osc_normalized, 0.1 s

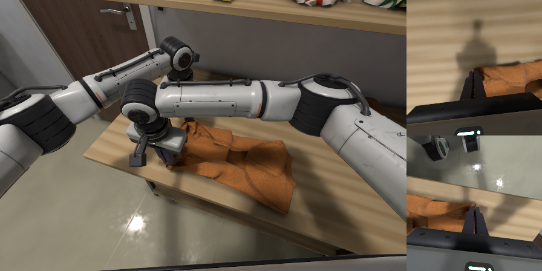R 417 86 837, 13 -2 -99, 34 94 3, 4. L 591 25 836, 14 -6 -99, -34 -94 0, 3. Base. Head -3 52. Camera 145 -4 1293, 62 -3 -78, -5 -100 0

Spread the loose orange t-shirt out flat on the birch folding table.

[0.016, 0.040, -0.032, 0.002, 0.015, 0.006, 0.99, 0.016, 0.041, -0.033, 0.005, 0.006, 0.000, 1.00, 0.000, 0.000, 0.000, 0.000, 0.000]
